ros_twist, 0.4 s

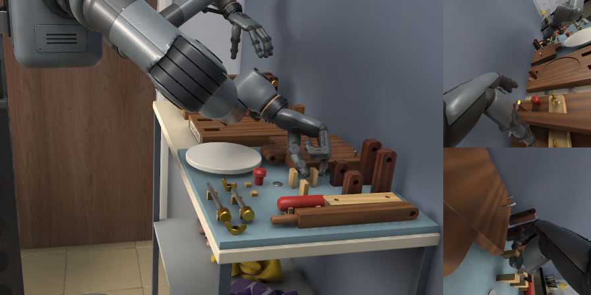R 509 -365 850, -5 -55 -83, 90 -38 20, 6, tips 16 31 124, 25 62 125, 6 43 74, -13 40 66. L 652 235 980, 9 -19 -98, -39 90 -21, 96, tips 17 13 122, 29 -106 123, 6 -107 125, -18 -107 121. Base. Camera -91 -1167 1246, 41 85 -34, 91 -41 6

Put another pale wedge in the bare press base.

right_twist: {linear: {x: -0.004, y: -0.010, z: 0.005}, angular: {x: 0.91, y: -0.18, z: 0.00}}
right_gripper: {position: 0.006}
right_thumb: {thumb_x: 0.000, thumb_y: 0.000, thumb_z: 0.000}
right_index: {index_x: 0.000, index_y: 0.000, index_z: 0.000}
right_middle: {middle_x: 0.000, middle_y: 0.000, middle_z: 0.000}
right_ring: {ring_x: 0.000, ring_y: 0.000, ring_z: 0.000}
left_twist: {linear: {x: 0.000, y: 0.000, z: 0.000}, angular: {x: 0.00, y: 0.00, z: 0.00}}
left_gripper: {position: 0.096}
left_thumb: {thumb_x: 0.000, thumb_y: 0.000, thumb_z: 0.000}
left_index: {index_x: 0.000, index_y: 0.000, index_z: 0.000}
left_middle: {middle_x: 0.000, middle_y: 0.000, middle_z: 0.000}
left_ring: {ring_x: 0.000, ring_y: 0.000, ring_z: 0.000}
cmd_vel: {linear: {x: 0.000, y: 0.000}, angular: {z: 0.000}}
